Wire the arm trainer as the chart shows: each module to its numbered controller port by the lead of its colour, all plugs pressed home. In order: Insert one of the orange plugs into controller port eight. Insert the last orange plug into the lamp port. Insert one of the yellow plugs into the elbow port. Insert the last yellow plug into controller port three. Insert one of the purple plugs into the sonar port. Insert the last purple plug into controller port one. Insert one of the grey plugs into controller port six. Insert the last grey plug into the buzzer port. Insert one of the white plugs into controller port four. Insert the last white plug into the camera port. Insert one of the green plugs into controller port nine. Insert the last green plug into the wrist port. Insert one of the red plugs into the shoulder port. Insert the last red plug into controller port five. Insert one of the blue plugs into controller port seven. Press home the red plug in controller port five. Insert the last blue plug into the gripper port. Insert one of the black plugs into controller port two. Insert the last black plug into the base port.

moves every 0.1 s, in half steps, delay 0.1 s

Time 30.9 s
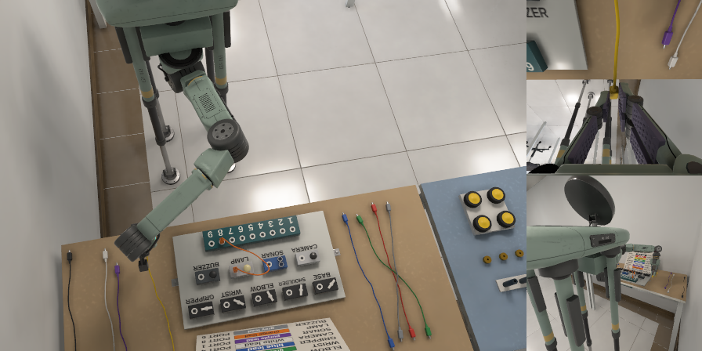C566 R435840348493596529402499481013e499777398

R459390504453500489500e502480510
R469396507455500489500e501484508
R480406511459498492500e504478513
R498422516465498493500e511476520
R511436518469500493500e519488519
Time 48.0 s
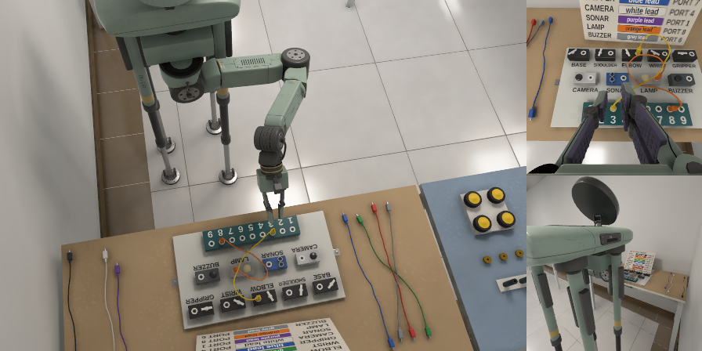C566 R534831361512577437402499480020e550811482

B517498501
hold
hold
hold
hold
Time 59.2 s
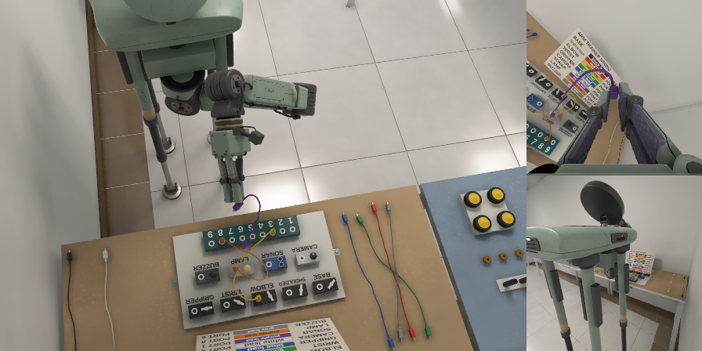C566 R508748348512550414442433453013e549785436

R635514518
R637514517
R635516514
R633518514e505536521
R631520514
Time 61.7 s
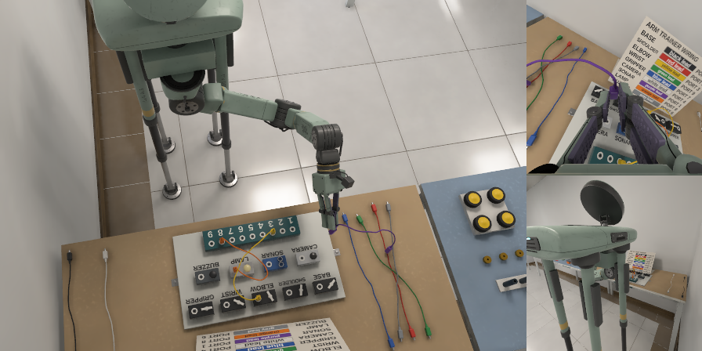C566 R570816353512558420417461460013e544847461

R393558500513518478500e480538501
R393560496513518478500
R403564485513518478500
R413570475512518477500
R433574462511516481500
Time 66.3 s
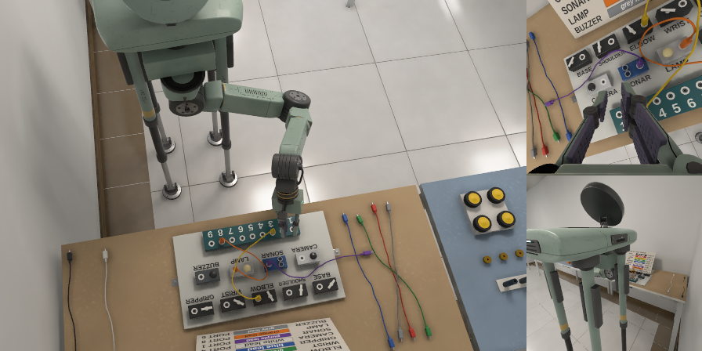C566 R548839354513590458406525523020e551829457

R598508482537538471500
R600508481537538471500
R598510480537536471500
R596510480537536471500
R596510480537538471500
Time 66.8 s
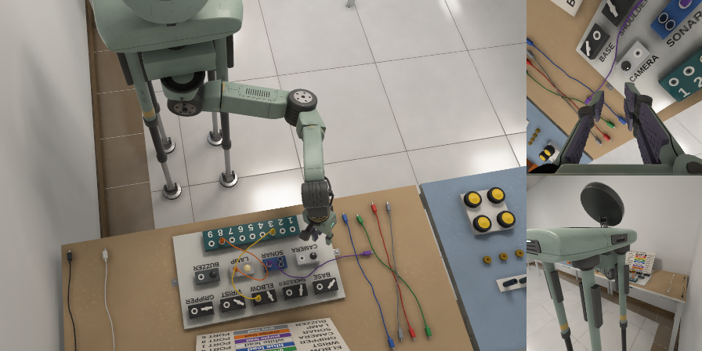C566 R573841349525595484428530562030e553811445

R596510482535538469500
R593518486535536469500
R589528489537536471500e488494458
R578538496534536473500
R567548500532534473500
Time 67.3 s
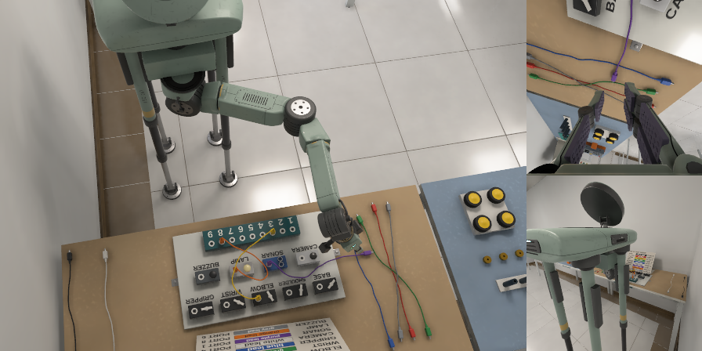C566 R598845345547588503461517590030e550802431

R552548504528528476500
R534542503521522483500
R518528503512514490500
R508516501505508495500
hold
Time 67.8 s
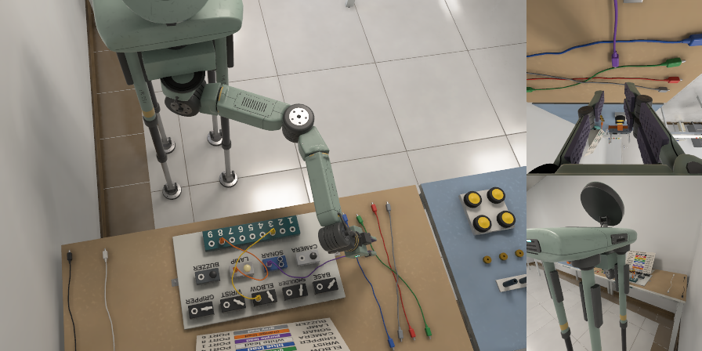C566 R610855346563577510484500599030e550805427

R502502500
hold
hold
R498518500502498498500
R498538500502494498500
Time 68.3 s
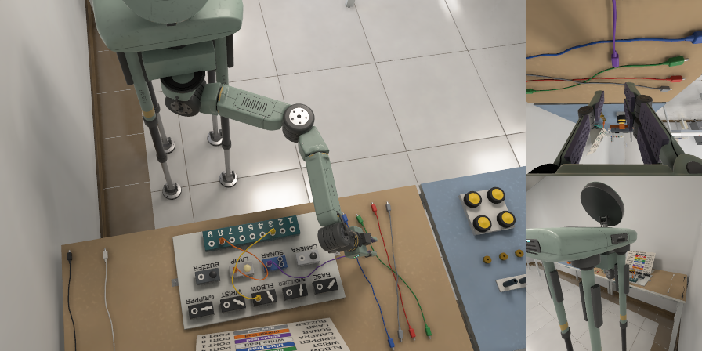C566 R611856346563577509486500599030e550805428

R498554500505492497500
R500558500505494497500
R498554498502496498500
R500544500
R498534500500500498500
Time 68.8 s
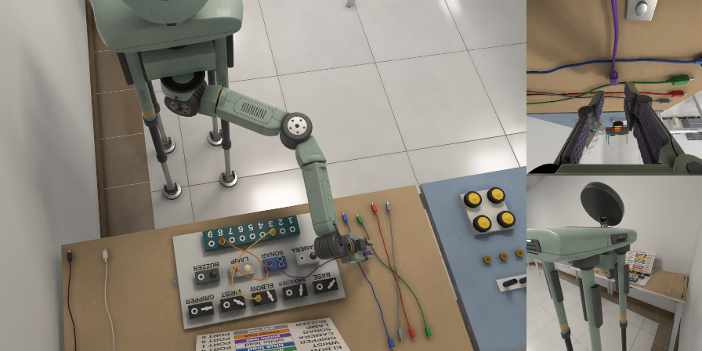C566 R611868346564575515480497598030e548811423

R500524500500500498500
hold
R500504500
R500502500500500500470
hold
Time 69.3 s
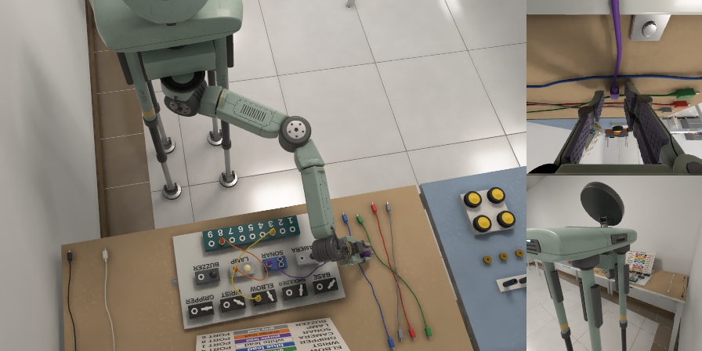C566 R611874346565574515480498598030e548814423

R500502500
hold
hold
hold
hold
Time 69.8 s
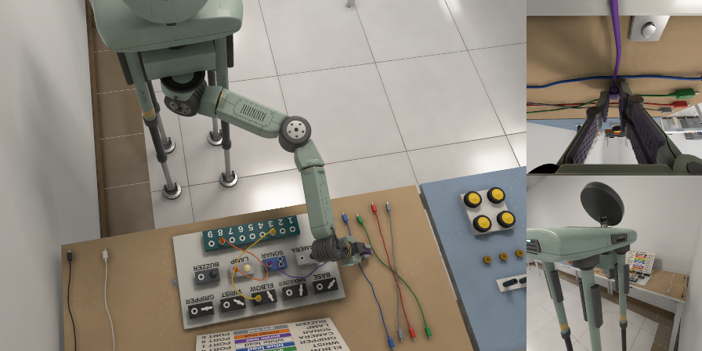C566 R611874346565574515480497598014e548814423

hold
hold
hold
R496478499495496503500
R488452498489490506500e504484511
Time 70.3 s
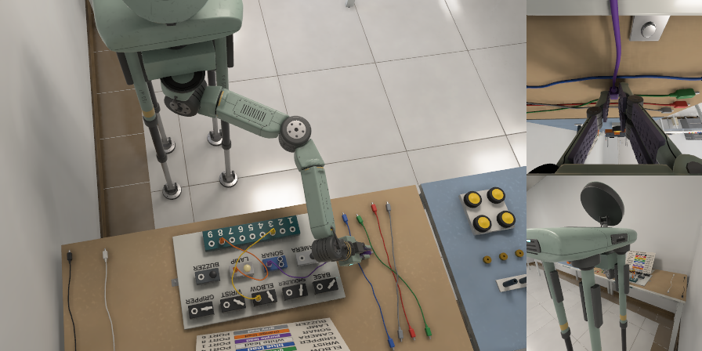C566 R610874346565575515480498598013e548814423

R481432495482484511500e504476513
R471426494477480517500e504476513
R463420492470472522500
R456424493464468523500
R452426497462466525500
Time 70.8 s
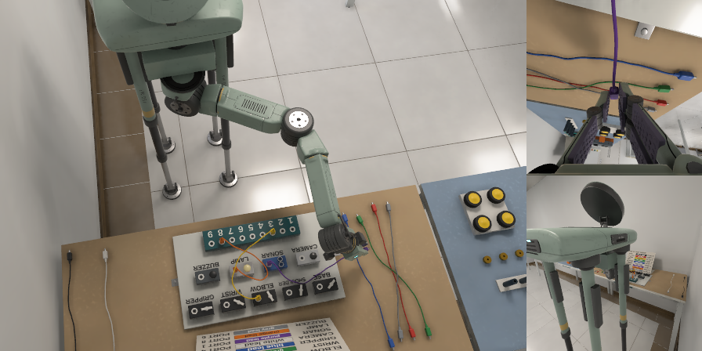C566 R603855344551585509461514591013e549808426

R452434507462466527500
R450448521462466527500
R446462534462466527500
R442476550462466527500
R440486560462466527500
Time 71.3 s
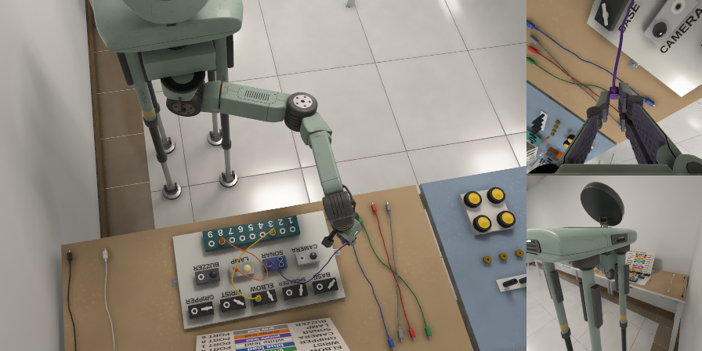C566 R589840349531594489431531566013e552807439

R439492568462466527500
R439492568461466529500e493574602
R439492568461468529500e482584592
R439494566461466529500
R437500557464466527500
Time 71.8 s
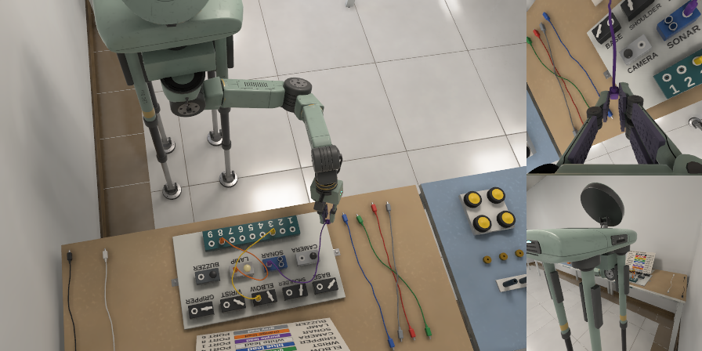C566 R573837367517591462409529529013e552824466

R434510547464466527500
R433522528462468527500
R435532512464470525500
R440542493466472523500
R453546479473476518500
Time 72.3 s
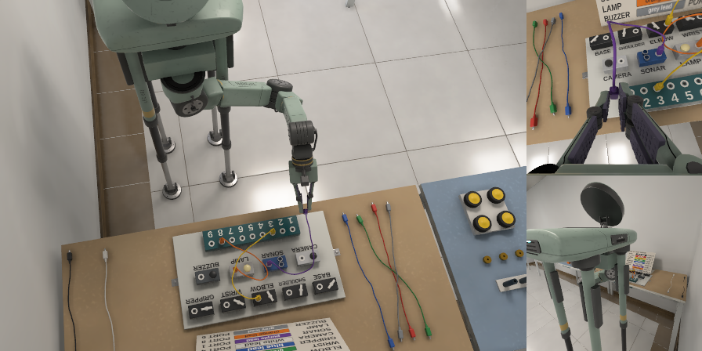C566 R556842375513576437401511493013e539850483

R468544471482484513500
R482536473489492508500
R491524482493496505500
R497512493
hold
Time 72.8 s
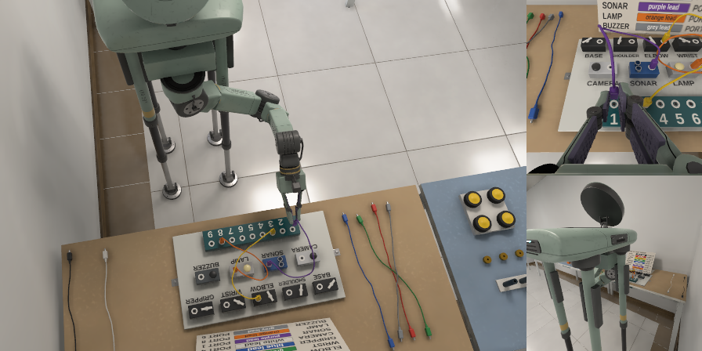C566 R550851369514569429402500481013e528866481

R500500500
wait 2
R500524500500500502500
R500546498
R500546498500498502500
R500534500
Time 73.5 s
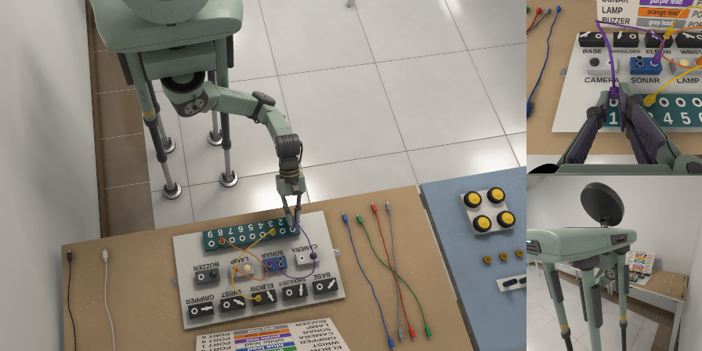C566 R550857369513569428402499481013e524870482

R500524502502500500500
R500520500
R500516500502500500500
R500518498
R500522498504500503500
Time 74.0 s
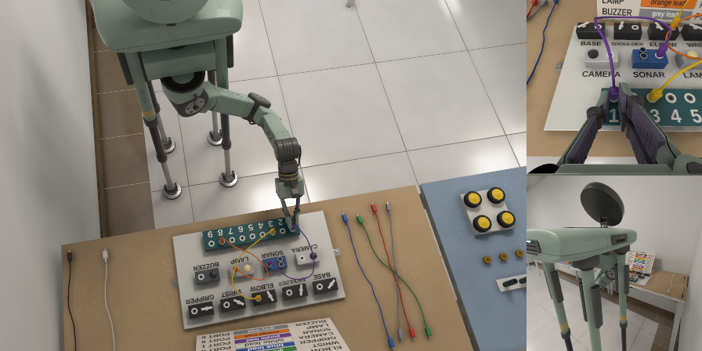C566 R550862369513569429402499481013e520874482

R500524498
hold
R500514498506500501500
hold
hold
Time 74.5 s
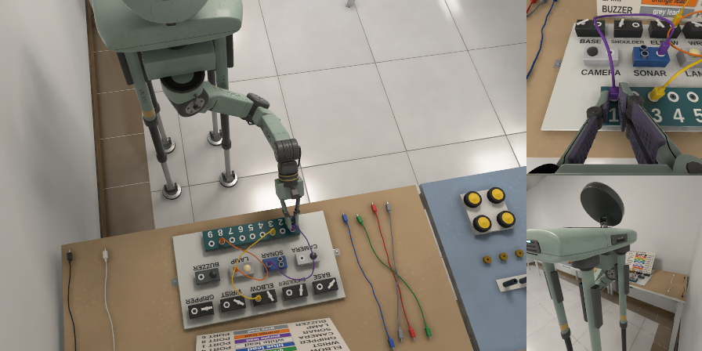C566 R550864369513569429402499480013e519875482

R500508500502500500500
R500500500500500500510
R500500500500500500507
hold
hold
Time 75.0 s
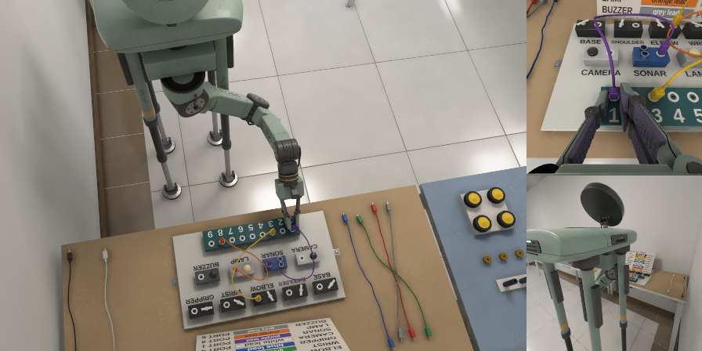C566 R550864369513569428402499480020e519875482

R500494502502500500500
R498476512508500501500
R496454524516500502500
R495430530517500505500
R494416527516500504500
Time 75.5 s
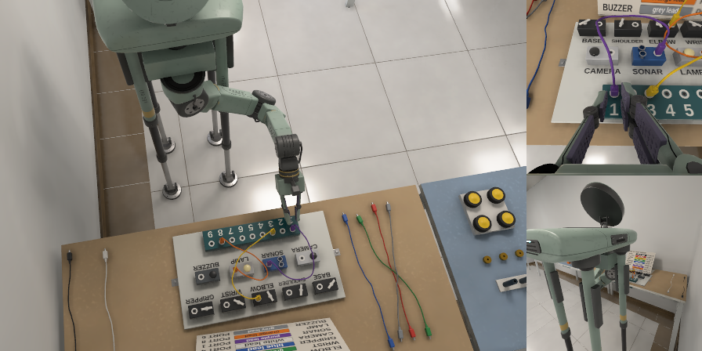C566 R550857373513574434402499480020e524869483

R495406517512500502500
R499404508506500501500
R500416502
R500432500
R500462498
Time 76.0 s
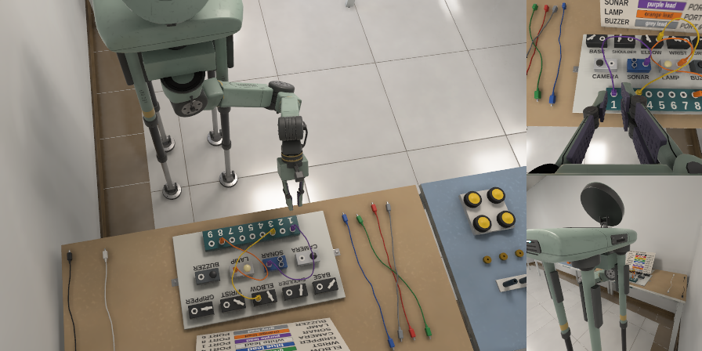C566 R549834376512579439402499480020e541849480

hold
hold
hold
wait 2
B499501500
B499505500
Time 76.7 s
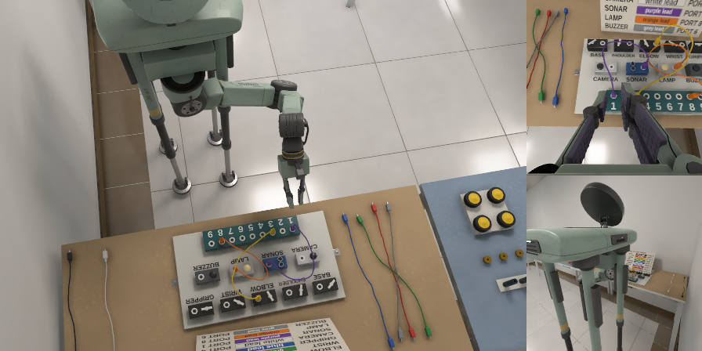C566 R549831376511578439402499480020e543845479

B499510500
B499516500
B498522500
B498527500
B498530500
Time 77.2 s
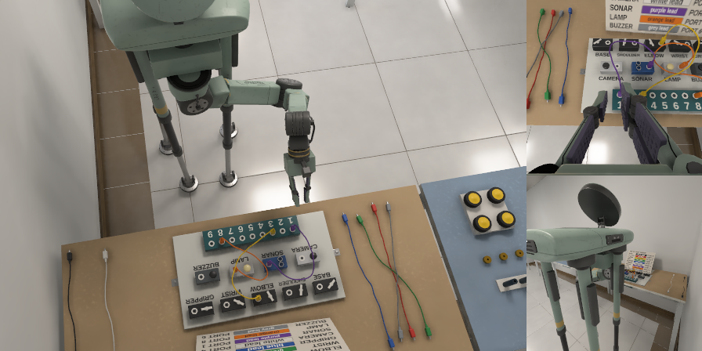C566 R555831378512578439402499480020e549845481

R500500500 B497534500
B497537500
B497540500
B497542500
B496543499
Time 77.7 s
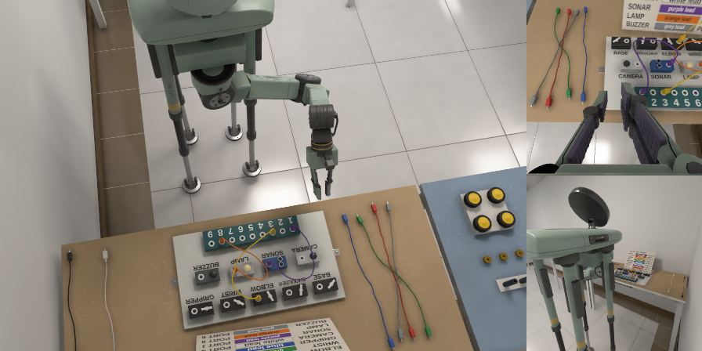C566 R573831384512578439402499480020e566845487

B496543499
B496543500
B497542500
B497540500
B497537500
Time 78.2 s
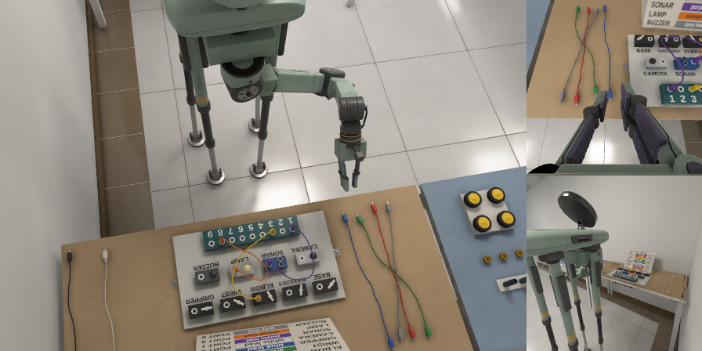C566 R594831391511578439402499480020e588845494

B497534500
B497531500
B497527500
B498522500
B499517500
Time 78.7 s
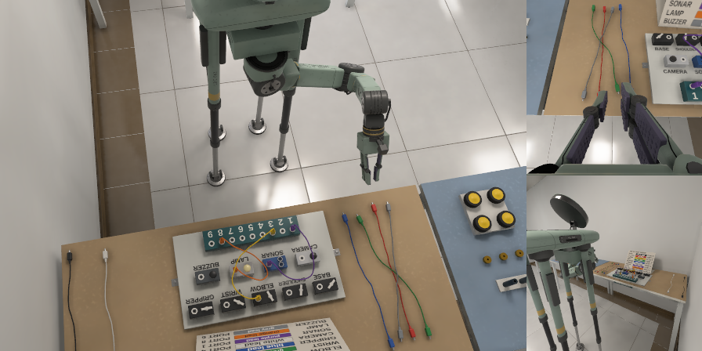C566 R611831397511578439402499480020e605845500

B499512500
B499506500
hold
hold
hold
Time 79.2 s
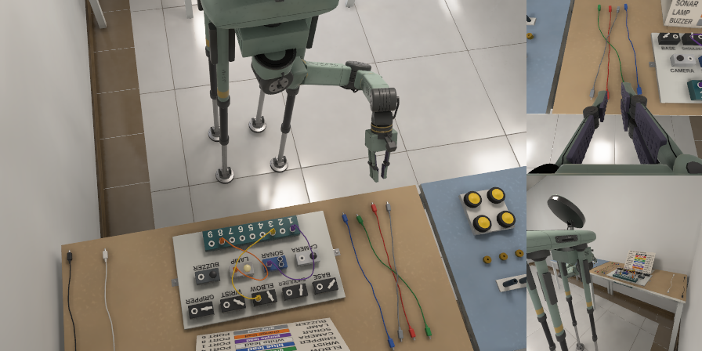C566 R616831399511578439402499480020e610845502

hold
R507510495512502502510
R512520490526504502500e527444484
R518530485538506504500e539400486
R521536483544506503500e538382475
